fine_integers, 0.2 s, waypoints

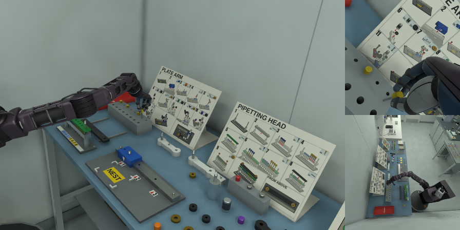R 629 -371 128, 0 0 -100, 99 -14 0, 8, tips 13 28 105, 20 49 105, 5 50 106, -8 34 53, -18 33 48. Base. Camera -433 -1224 800, 75 48 -45, 56 -82 7
62923,-37110,12766,23655,20635,25,823,1251,2821,10508,1995,4858,10525,510,4951,10570,-798,3399,5312,-1811,3286,4779,0,0,0

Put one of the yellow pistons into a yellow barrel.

62229,-36981,12772,23683,20670,8,0,1267,3207,10417,1915,4685,10504,508,4861,10536,-803,3406,5352,-1797,3286,4820,3,-1,2
